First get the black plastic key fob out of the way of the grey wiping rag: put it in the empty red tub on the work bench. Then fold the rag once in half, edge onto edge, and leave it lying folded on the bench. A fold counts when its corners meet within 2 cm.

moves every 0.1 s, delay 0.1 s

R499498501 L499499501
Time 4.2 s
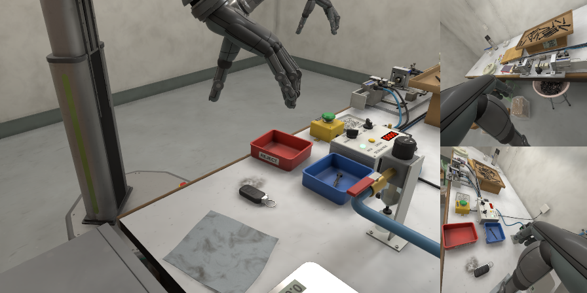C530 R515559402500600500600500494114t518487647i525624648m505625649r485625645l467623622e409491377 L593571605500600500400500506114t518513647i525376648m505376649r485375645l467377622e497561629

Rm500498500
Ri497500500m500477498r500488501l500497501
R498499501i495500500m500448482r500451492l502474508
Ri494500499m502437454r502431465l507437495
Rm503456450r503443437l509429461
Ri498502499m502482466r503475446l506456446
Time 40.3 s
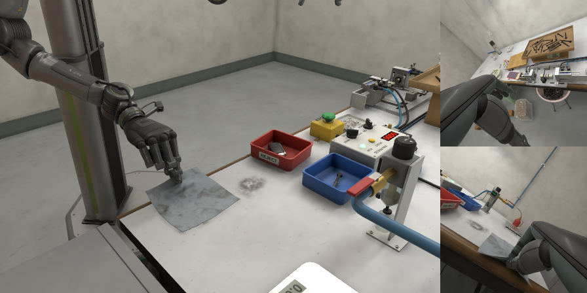C530 R475614416533586461556449435000t517547649i519563650m507553577r488551568l474549562e366544469 L593545605500600500400500506114t518513647i525376648m505376649r485375645l467377622e497534629

R507490492514499511500
R508489491515500512500
R510489490516500514500t501511496
R511489488517500515500
R513489486518499515500
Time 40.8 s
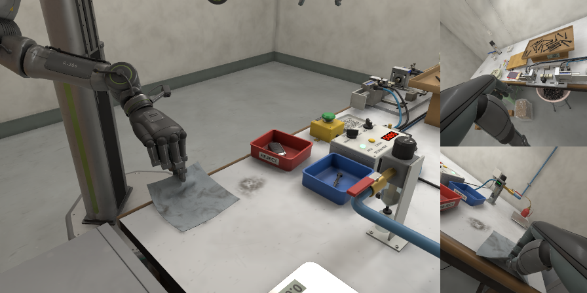C530 R477611413518596479563472427000t518546649i520563650m507553577r488551568l474549562e369542453 L593545605500600500400500506114t518513647i525376648m505376649r485375645l467377622e497534629

R513490484519499515500
R514492483519500515500
R514494483519500516500
R515496482518500516500
R515498481518500515500
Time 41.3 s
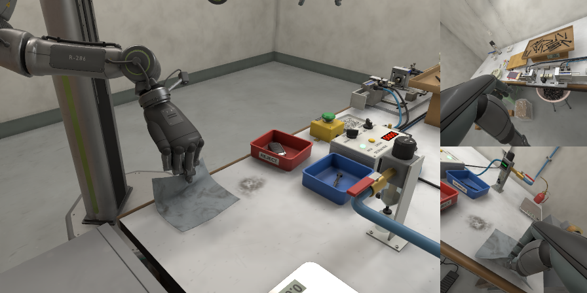C530 R482608408496600504566506425000t518546649i520562650m507553577r488551568l474549562e382536428 L593545605500600500400500506114t518513647i525376648m505376649r485375645l467377622e497534629

R515500481518500515500
R514502481518501515500
R515505481518501515500
R515508480518501515500
R515510481517500514500
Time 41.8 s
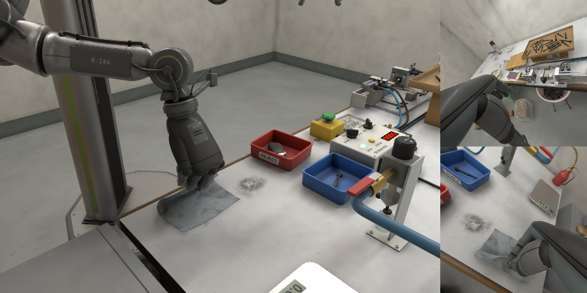C530 R488608401474592529561539431000t517546649i520562650m507553577r488551568l474549562e401530412 L593545605500600500400500506114t518513647i525376648m505376649r485375645l467377622e497535629

R514510483516500513500
R512510486513500510500
R510509489509500508500
R508509491506500505500
R507509492503500503500
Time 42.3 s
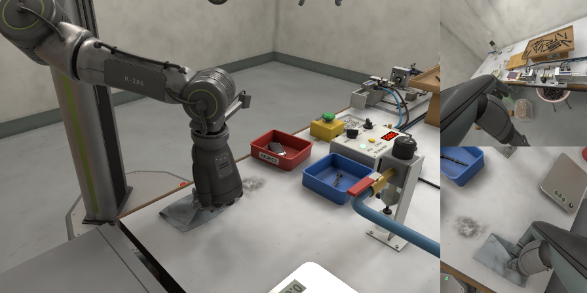C530 R493612395458577548551564442000t517546649i520562650m507553577r488551568l474549562e423529409 L593545605500600500400500506114t518513647i525376648m505376649r485375645l467377622e497535629

R505507494502500502500
hold
hold
hold
hold
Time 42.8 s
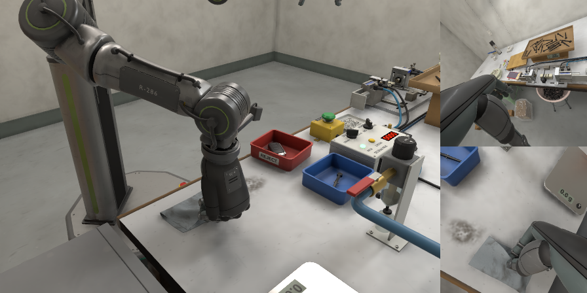C530 R495615393455574551549568445000t517546649i520562650m507553577r488551568l474549562e431529410 L593545605500600500400500506114t518513647i525376648m505376649r485375645l467377622e497535629

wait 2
R500498501
R500497502
hold
R499498501
hold
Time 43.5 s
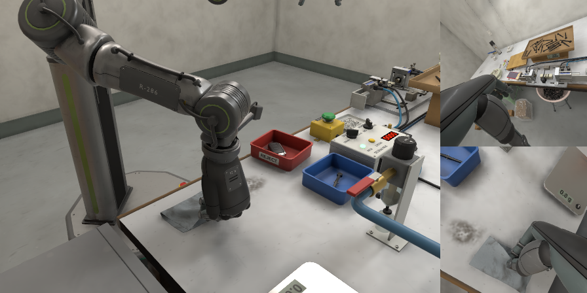C530 R496614393456574550549567444000t517546649i520562650m507553577r488551568l474549562e431529410 L593545605500600500400500506114t518513647i525376648m505376649r485375645l467377622e497535629

hold
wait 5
R501498500t501511497
R503498499t501506498i500497499m500500504r500499502l501499502
R506497496t501498499i499505500m500499508r500496505l501498506
R507497492t501494499i499509499m500498509r500499506l500498504
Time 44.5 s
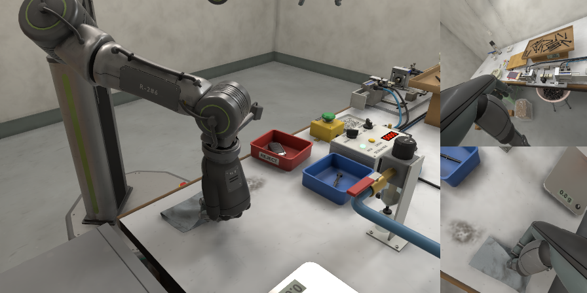C530 R496614393456574551549567444000t517546649i520562650m507553578r488550569l474549562e431529410 L593545605500600500400500506114t518513647i525376648m505376649r485375645l467377622e497535629

R509495489t501494499i498512499m500500507r500499504
R510492487499500499500m500501504r500500503l500500502
R509484490495500496500t500498500i499504500m500501502r500500502
R505475494491500493500i500500501r500500503
R501464498487500490500l500500502
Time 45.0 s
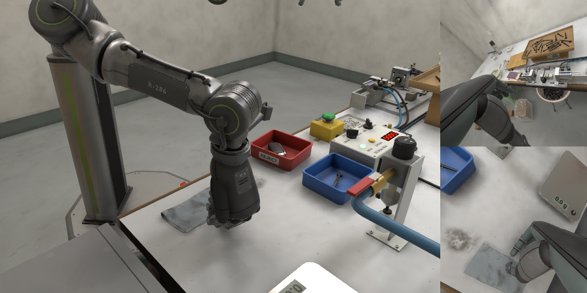C530 R500612388456575550549566444006t518539648i518573649m507552588r489548576l474547568e436527408 L593545605500600500400500506114t518513647i525376648m505376649r485375645l467377622e497535629

R499458500486500489500r500500502
R498461502488500490500
R499470502491500492500l501499501
R499483502
R500492501
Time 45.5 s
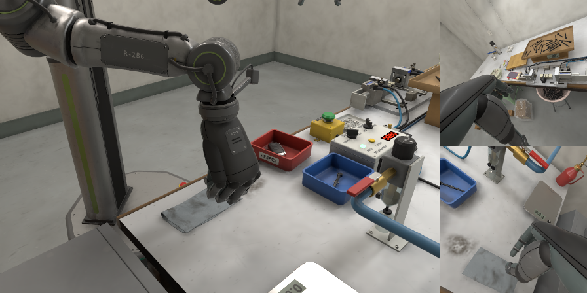C530 R501599387468588535558548434005t518539648i519572650m507552588r489548578l474547570e420523403 L592545605500600500400500506114t518513647i525376648m505376649r485375645l467377622e497535629

R499497501
hold
hold
hold
R498490502499500499500t500497500i500503499
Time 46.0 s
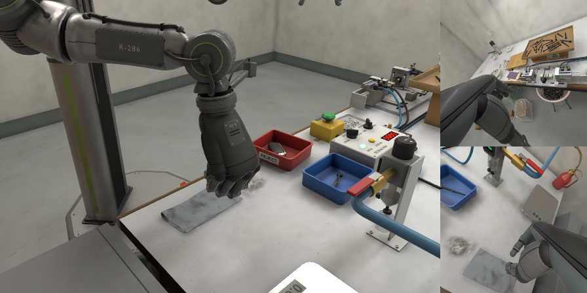C530 R501597387470589534558546433005t518539648i519572650m507552588r489548578l475546571e419522402 L593545605500600500400500506114t518513647i525376648m505376649r485375645l467377622e497535629

R497480503498500498500t500493500i499507499
R496464505496500496500t500491500i499510500
R495453507495500496500t500489500i499511500
R494450508494499495500t500489500i500511500
R494453507495499496500t500489500i500511500
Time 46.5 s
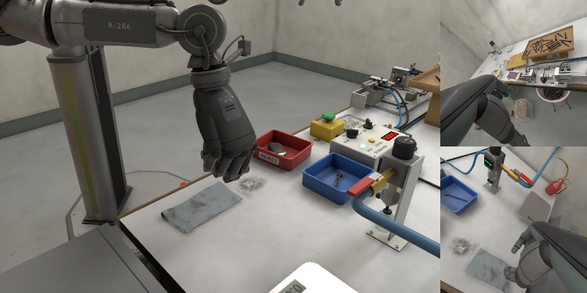C530 R500586388473592530560540431022t518528648i518583649m508552588r489548578l475546571e414517398 L593545605500600500400500506114t518513647i525376648m505376649r485375645l467377622e497535629

R495463505497500497500t500489500i500511500
R496473503498500498500t500489500i500511500
R498484502i500507500
hold
hold
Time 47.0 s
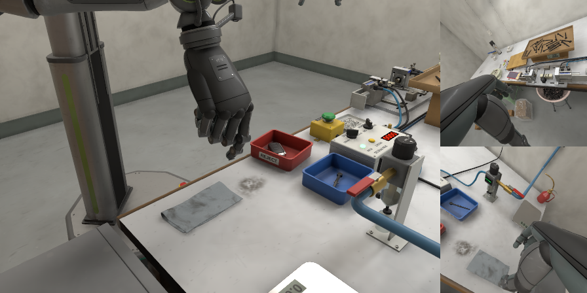C530 R499573389477594525562534430045t518513648i518599649m507552588r489548578l475546571e409507391 L593545605500600500400500506114t518513647i525376648m505376649r485375645l467377622e497535629

hold
hold
hold
hold
hold
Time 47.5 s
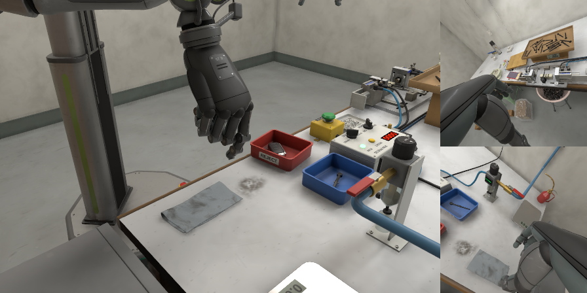C530 R499573389477594525562534430046t518512648i518599649m507552588r489548578l475546571e408506391 L593545605500600500400500506114t518513647i525376648m505376649r485375645l467377622e497535629

hold
hold
hold
hold
hold
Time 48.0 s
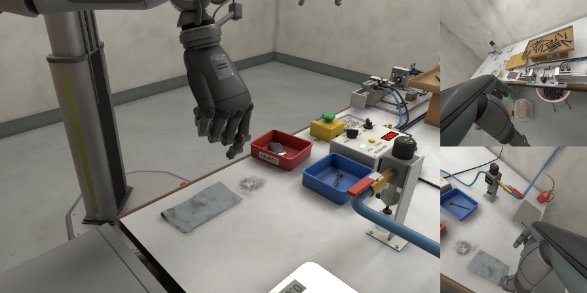C530 R499573389477594525562534430046t518512648i518599649m507552588r489548578l475546571e409506391 L593545605500600500400500506114t518513647i525376648m505376649r485375645l467377622e497535629

done
